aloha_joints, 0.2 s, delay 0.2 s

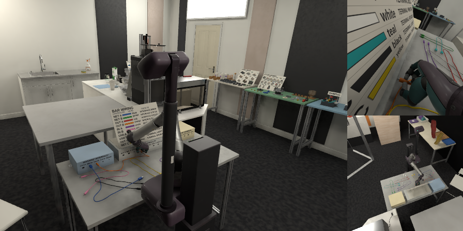R joints 30 65 43 85 82 -67 -27, 652 -130 36, 33 0 -95, -1 -100 0, 0, tips 17 35 106, 19 56 108, 6 45 62, -11 43 56, -22 42 51. Torso joints 706. Base. Camera -663 625 901, 73 -59 -34, -62 -79 4
[0.517, 1.142, 0.754, 1.485, 1.433, -1.165, -0.475, 0.00, 0.017, 0.035, 0.106, 0.019, 0.056, 0.108, 0.006, 0.045, 0.062, -0.011, 0.043, 0.056, -0.022, 0.042, 0.051, 0.706, 0.000, 0.000, 0.000]

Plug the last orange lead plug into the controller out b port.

[0.502, 1.154, 0.757, 1.450, 1.453, -1.185, -0.480, 0.00, 0.021, 0.059, 0.090, 0.025, 0.034, 0.090, 0.006, 0.045, 0.063, -0.011, 0.043, 0.055, -0.021, 0.041, 0.051, 0.706, 0.000, 0.000, 0.000]
